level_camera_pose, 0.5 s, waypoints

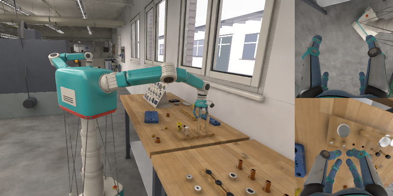R 360 421 1079, -1 100 -1, -97 0 25, 20, tips 0 -17 123, 17 0 123, 0 16 123, -16 0 123. L -547 251 1635, 0 100 0, 77 0 -64, 126, tips 0 73 123, 73 0 123, 0 -73 123, -73 0 123. Base. Camera 529, 0 26 97, 100 -1 0
R590605520499600499403500525020t500500500i500500500m500500500r500500500 L363563659500600500577500436126t500500500i500500500m500500500r500500500 B500500500

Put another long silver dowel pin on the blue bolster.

R592615517500600500403500525020r499500500
